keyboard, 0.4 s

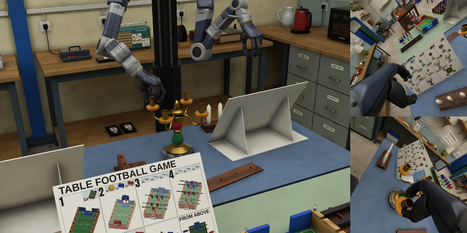R -110 573 1547, 1 100 -2, 100 -1 2, 31, tips 15 24 124, 24 70 126, 6 69 125, -10 40 66, -21 39 60. L 331 444 1782, 0 100 0, -46 0 89, 44, tips 15 -17 124, 24 -76 125, 6 -76 125, -10 -40 66, -22 -39 60. Base. Camera 811, -1 39 92, 100 3 0

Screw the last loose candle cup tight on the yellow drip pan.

R> a1 s2 x11 thumb 0 9 0 index 0 -6 0 middle 0 -9 0
